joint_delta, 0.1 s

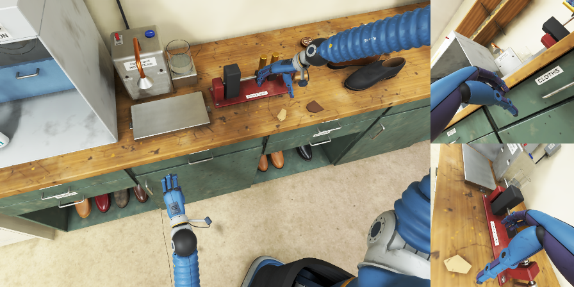R joints 8 147 -35 117 -1 14 134, 541 -647 969, 0 0 -100, 100 0 0, 116, tips 15 -27 139, 23 111 142, 6 111 142, -11 111 137. L joints 36 15 -43 115 7 -32 31, 717 -151 807, 56 -61 -57, -50 30 -81, 39, tips 15 -12 145, 23 -65 142, 6 -66 142, -10 -68 137. Torso joints 230. Camera 393 52 1717, 27 -42 -87, -86 -51 -2

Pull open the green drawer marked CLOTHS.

L471502476474487647479499t500498500i500498500m500499500r500500500
